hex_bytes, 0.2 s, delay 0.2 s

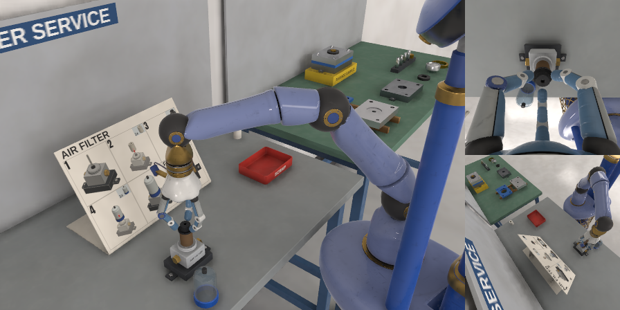R -125 682 808, 0 100 0, 94 0 35, 34, tips 0 -25 146, 21 12 147, -22 12 146. Base. Camera 1699, -1 52 85, 100 2 0

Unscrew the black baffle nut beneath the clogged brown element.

800800800800800800F3180082A8017D97EC80082C7F0803800800800
